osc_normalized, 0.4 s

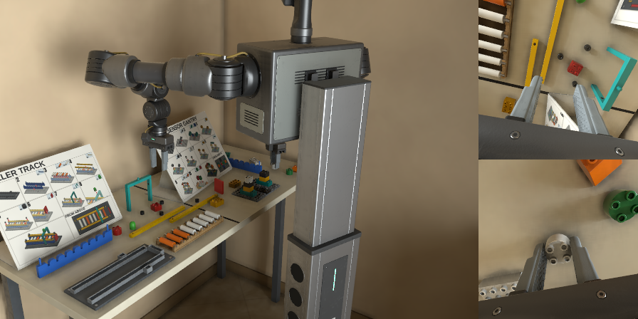R 586 -357 26, 0 0 -100, -99 12 0, 30. L 441 300 209, 0 0 -100, 92 39 0, 41. Base. Camera -1046 968 855, 77 -53 -36, -56 -83 2

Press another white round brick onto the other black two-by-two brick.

[-0.237, 0.215, 0.322, -0.004, -0.006, 0.201, 0.99, 0.000, 0.000, 0.000, 0.000, 0.000, 0.000, 0.25, 0.000, 0.000, 0.000]
